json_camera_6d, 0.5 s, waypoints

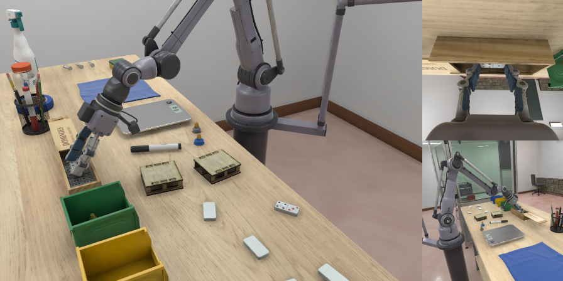R -315 49 854, -53 83 15, 48 45 -76, 52. Camera 529, 0 -86 -51
{"arm": {"position": [-0.315, 0.049, 0.854], "rotation": [0.698, 0.327, 0.637, 0.481, 0.446, -0.755], "gripper": 0.052}}

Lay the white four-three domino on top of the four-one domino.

{"arm": {"position": [-0.314, 0.040, 0.849], "rotation": [0.697, 0.326, 0.638, 0.483, 0.444, -0.755], "gripper": 0.068}}
